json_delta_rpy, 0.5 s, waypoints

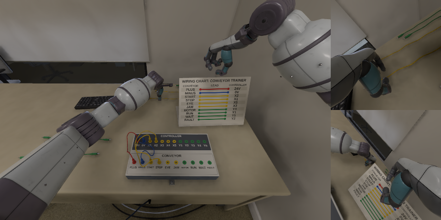R 748 -226 354, 0 0 -100, 89 45 0, 12, tips 25 35 133, 26 82 135, 9 55 93. L 973 41 23, -1 0 -100, -100 -1 1, 13, tips 24 -35 134, 26 -81 135, 8 -54 93. Base. Head 0 45. Camera 225 0 629, 71 0 -71, 0 -100 0

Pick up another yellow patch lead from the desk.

{"right": {"position": {"x": 0.1, "y": -0.1, "z": -0.1}, "thumb": {"thumb_x": 0.1, "thumb_y": -0.7, "thumb_z": 0.0}, "index": {"index_x": -0.2, "index_y": 0.4, "index_z": -0.5}, "middle": {"middle_x": 0.0, "middle_y": -0.3, "middle_z": -0.4}}, "left": {"position": {"x": 2.1, "y": 0.1, "z": -11.1}, "thumb": {"thumb_x": 0.0, "thumb_y": -0.2, "thumb_z": 0.0}, "index": {"index_x": -0.6, "index_y": -0.2, "index_z": -0.1}, "middle": {"middle_x": -0.1, "middle_y": -0.1, "middle_z": 0.0}}}
